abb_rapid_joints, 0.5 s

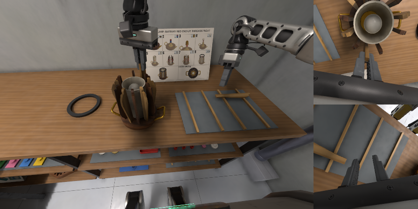R joints 98 44 -102 58 -70 107 -26, 484 -343 136, -37 11 -92, -59 74 33, 31. L joints 120 7 -113 69 -55 85 27, 493 17 230, 0 1 -100, 46 89 1, 7. Torso joints 415. Base. Head -5 48. Camera 119 -7 427, 67 -6 -74, -9 -100 0
T_ROB_R: MoveAbsJ [98.0,44.1,-101.8,58.4,-69.9,107.1,-25.5], vmax, fine, tool0;
T_ROB_R: g_MoveTo 30.8;
T_ROB_L: MoveAbsJ [120.4,6.9,-113.4,69.3,-55.4,85.0,26.8], vmax, fine, tool0;
T_ROB_L: g_MoveTo 7.2;
Set_torso [415.2];
Set_base [0.0,0.0,0.0];
Set_head [-5.1,47.9];

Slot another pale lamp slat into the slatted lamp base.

T_ROB_R: MoveAbsJ [98.3,47.8,-100.9,64.4,-77.1,100.7,-43.4], vmax, fine, tool0;
T_ROB_L: g_MoveTo 0.2;
Set_base [0.1,0.0,0.0];
